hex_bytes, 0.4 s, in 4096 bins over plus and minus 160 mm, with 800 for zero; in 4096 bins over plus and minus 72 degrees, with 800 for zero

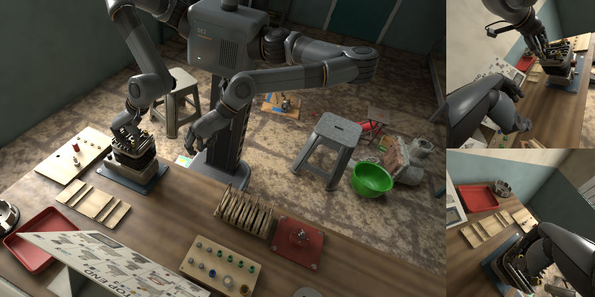R -238 633 602, 20 98 -3, -97 20 14, 12, tips 17 32 123, 24 57 124, 6 64 124, -13 42 57. L -11 590 569, 0 100 0, 87 0 50, 47, tips 17 -15 124, 26 -78 125, 6 -78 125, -13 -40 66. Base. Camera 832, 7 72 69, 100 -9 0

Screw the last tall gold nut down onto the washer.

7F47EB80B8056CC27DC4D80079E80781086180C80081580C8007EC86A800800800800800800818800800800800800800800800800800800800800800800
